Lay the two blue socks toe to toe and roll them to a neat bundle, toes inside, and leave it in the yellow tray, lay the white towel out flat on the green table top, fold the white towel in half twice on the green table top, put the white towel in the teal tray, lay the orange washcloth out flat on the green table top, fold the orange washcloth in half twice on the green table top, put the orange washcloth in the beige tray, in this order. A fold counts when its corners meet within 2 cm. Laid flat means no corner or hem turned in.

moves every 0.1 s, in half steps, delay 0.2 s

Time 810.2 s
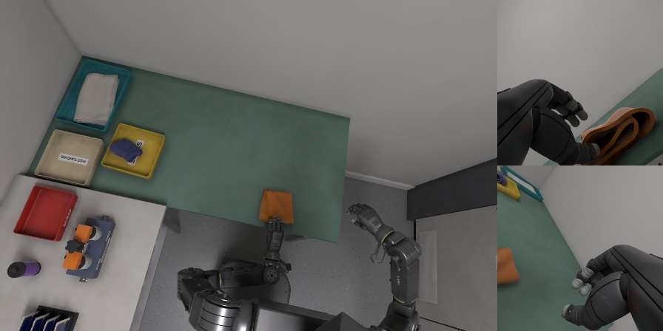C571 R618738282482594529449466579021t513522605i517556605m504556605r489556602l477558592e658748195 L561785279513561578489579440030t512482605i518439606m503439605r489439603l477437592e477765224

L498498507
L499498514e503502495
L498500523
L498500525e505504490
L499498527
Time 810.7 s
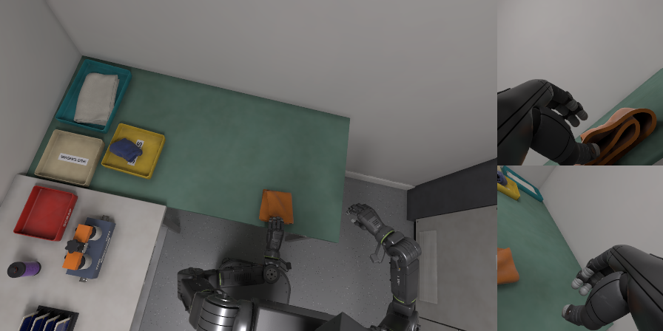C571 R618738282482594529449466579021t513522605i517556605m504556605r489556602l477558592e658748195 L561785280513561578489579440030t512482605i518439606m503439605r489439603l477437592e477765225

L499498527e508504491
L499498527
L500500524e509504489
L499498517
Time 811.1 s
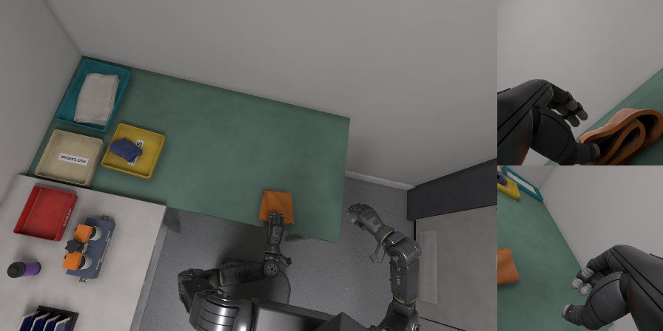C571 R618738282482594529449466579021t513522605i517556605m504556605r489556602l477558592e658749195 L562785285513561578489579440030t512482605i518439606m503439605r489439603l477437592e478766224

hold
hold
hold
hold
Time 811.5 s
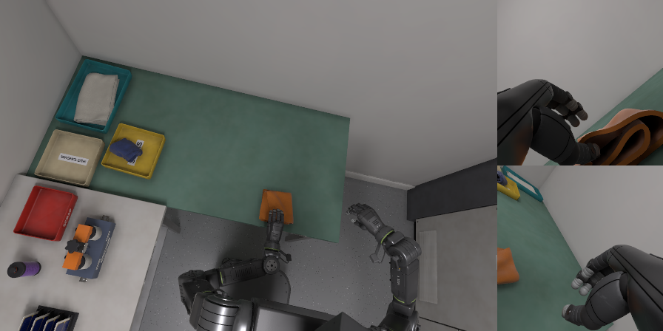C571 R618738282482594529449466579021t513522605i517556605m504556605r489556602l477558592e658748195 L562785288513561578489579440030t512482605i518439606m503439605r489439603l477437592e479766222

L499504496t500492500i500506500m500505500r500506500l500504500
L498508494
L498510491t500493500i500506500m500505500r500506500l500504500
L497508490t500494500i500507500m500505500r500506499l500505500
L497508490t500494500i500506500m500505500r500506500l500505500
Lt500494500i500507500m500505500r500506500l500505500e503504485
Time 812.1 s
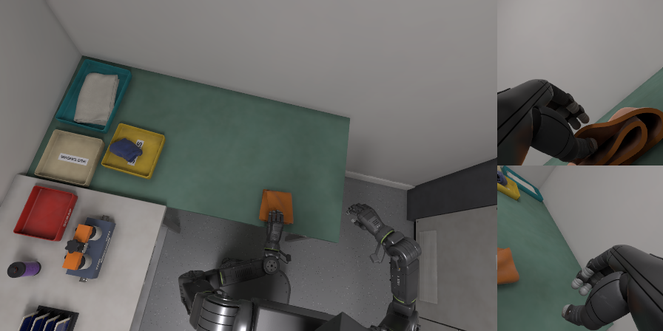C571 R618738282482594529449466579021t513522605i517556605m504556605r489556602l477558592e658748195 L562786287513561578489579440018t512475605i518445606m503444605r489445603l477441592e479766222

L498504494t500494500i500507500m500505500r500505500l500505500
Lt500493500i500507500m500505500r500506500l500505500e506506476
L497500497t500493500i500508499m500505500r500506500l500506500
Lt500491499i500509498m500505500r500506500l500506500
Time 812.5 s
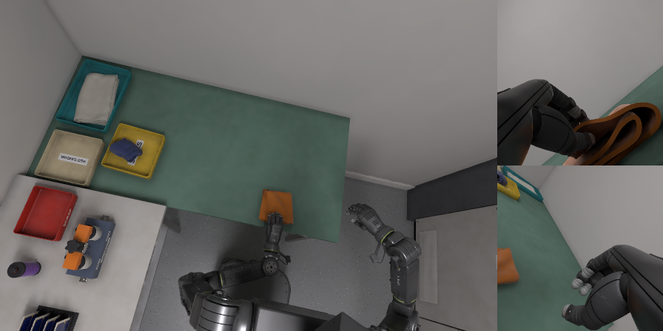C571 R618738282482594529449466579021t513522605i517556605m504556605r489556602l477558592e658749195 L561787286513561578489579440005t512468605i518453606m503450605r489452602l477447592e479767220

Lm500506500r500506499l500506500
Lt501495499i499504499m500506500l500506500
Lm500507499l500506500
Lt502488497i498507498m500502498r500501500
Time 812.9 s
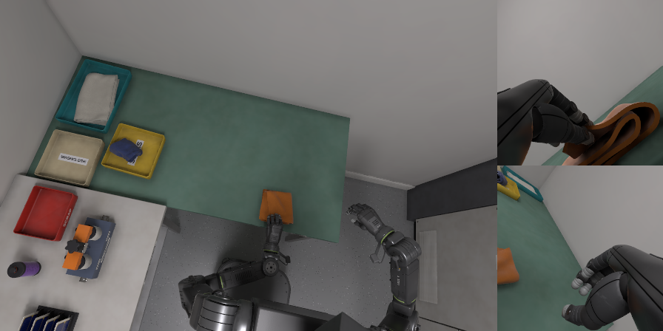C571 R618738282482594529449466579021t513522605i517556605m504556605r489556602l477558592e658749195 L561788286513561578489579440000t512468606i519456606m503455606r489459602l477454592e480767218

Lt502482495i498510496m500503497
Lt503477492i498512495m501504496
Lt503477492i498513495m501506497
hold
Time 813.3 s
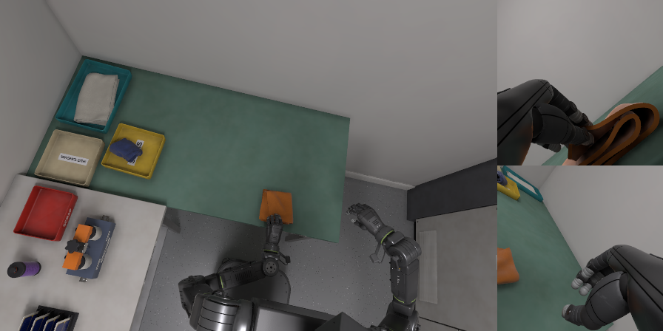C571 R618738282482594529449466579021t513522605i517556605m504556605r489556602l477558592e658749195 L561788286513561578489579440000t511467606i518456606m503456606r489462602l476460592e480767218

hold
hold
L499496498502500514500
L500494497504500529500
L500492497504500539500
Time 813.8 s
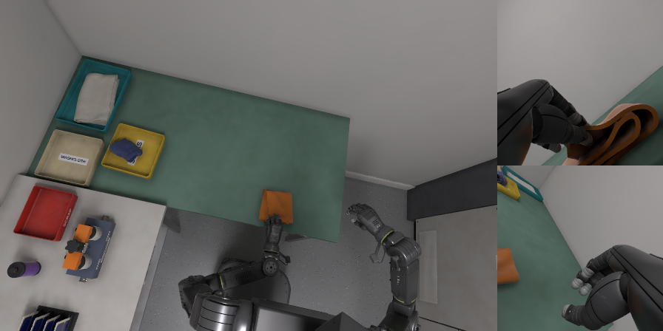C571 R618738282482594529449466579021t513522605i517556605m504556605r489556602l477558592e658749195 L561788286513561578489579440000t509467606i515456606m503456606r489462602l477460592e480767218

L500492497505500543500
L497494497504500544500i502513495
L496496498504500544500
L494498500504500536500
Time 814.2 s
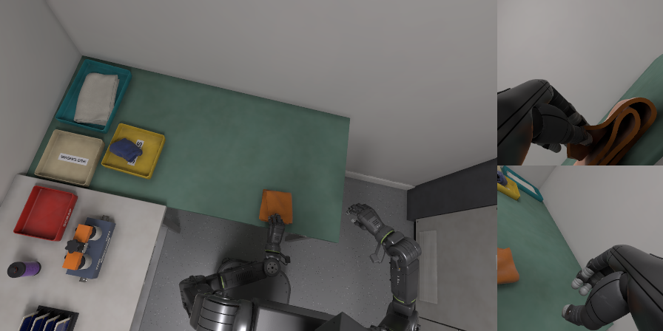C571 R618738282482594529449466579021t513522605i517556605m504556605r489556602l477558592e658749195 L561787286502561579475577442000t509467606i515456606m503456606r489462602l477460592e481767218

L492498499502500527500
L489500499501500520500
L486502499502500517500
L482502500503500516500
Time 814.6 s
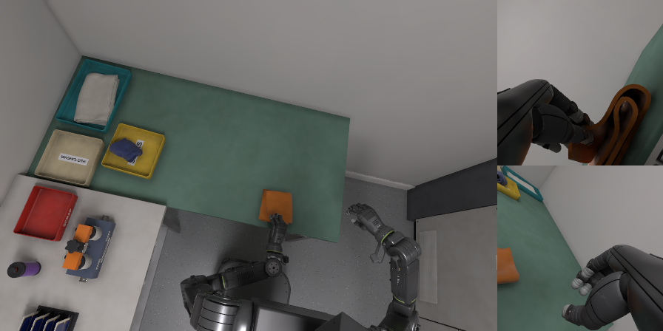C571 R618738282482594529449466579021t513522605i517556605m504556605r489556602l477558592e658749195 L560786286490558581459572443000t511466606i520458606m503455606r489462602l477460592e481767218

L480502501503500516500
L477502501502500514500
L477504501502498514500
L483502502501498510500
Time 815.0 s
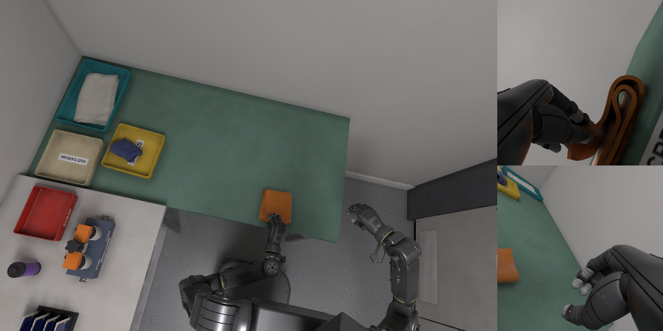C571 R618738282482594529449466579021t513522605i517556605m504556605r489556602l477558592e658749195 L558787286484556581453568444000t511466606i520458606m503455606r489462602l477460592e480767218

hold
L496500498500500503500
hold
hold
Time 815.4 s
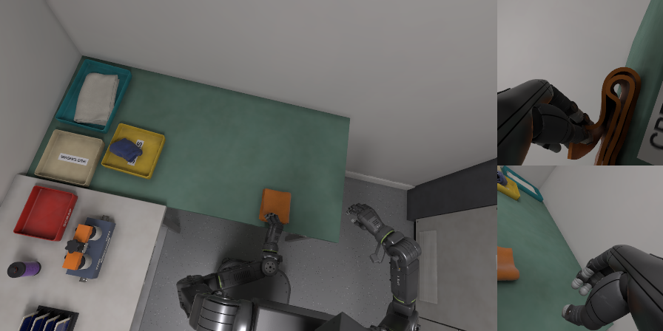C571 R618738282482594529449466579021t513522605i517556605m504556605r489556602l477558592e658749195 L555787287480554582449565444000t511466606i520458606m503455606r489462602l477460592e478767218

hold
L494500500499500493500
L493502501500500484500
L490502501497500479500
L490504501498500476500
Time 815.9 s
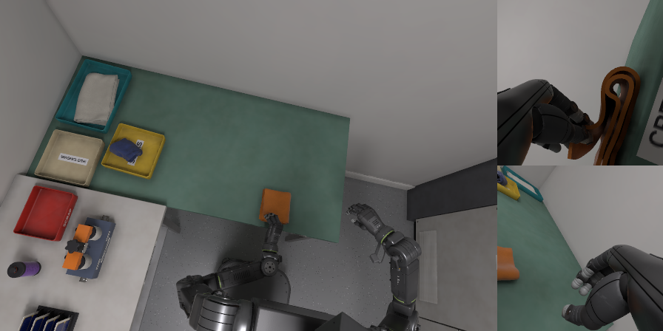C571 R618738282482594529449466579021t513522605i517556605m504556605r489556602l477558592e658749195 L555787286481555581449566444000t511466606i520458606m503455606r489462602l477460592e478766218

L490504501498500476500e485494505
L490504501498500476500
L492502499498500483500
hold
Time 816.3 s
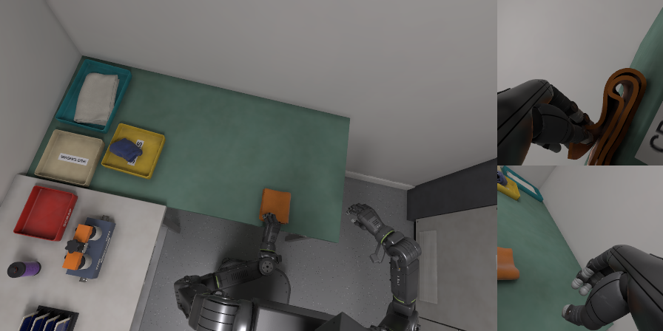C571 R618738282482594529449466579021t513522605i517556605m504556605r489556602l477558592e658749195 L554788287488558581458571443000t511466606i520458606m503455606r489462602l477460592e476766218

hold
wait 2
L500496503m500506497
L501494504t503486496i497505498m500502498r500495501l499496500
L501492504t502501499i498495500m500494499r499488501l499489501
